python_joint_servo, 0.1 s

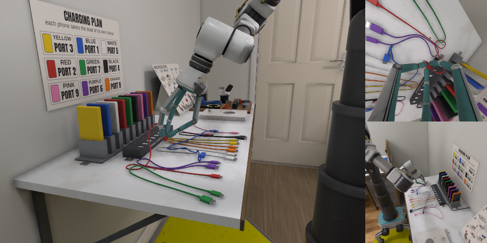R joints 48 38 -103 118 13 -75 99, 458 -52 80, 43 4 -90, 90 -2 43, 10, tips 0 -4 199, 11 9 201, -13 9 201. Torso joints 519. Base. Camera 214 562 286, 30 -92 -25, -95 -30 -2
arm.servo_j([0.835, 0.665, -1.802, 2.064, 0.231, -1.303, 1.727])
arm.gripper.move(0.010)
arm.move_thumb(0.000, -0.004, 0.199)
arm.move_index(0.011, 0.009, 0.201)
arm.move_middle(-0.013, 0.009, 0.201)
torso.move(0.519)
base.move(0.000, 0.000, 0.000)

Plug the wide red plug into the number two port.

arm.servo_j([0.753, 0.688, -1.843, 1.974, -0.089, -1.233, 1.802])
arm.gripper.move(0.000)
arm.move_index(0.001, 0.009, 0.198)
arm.move_middle(-0.003, 0.009, 0.198)
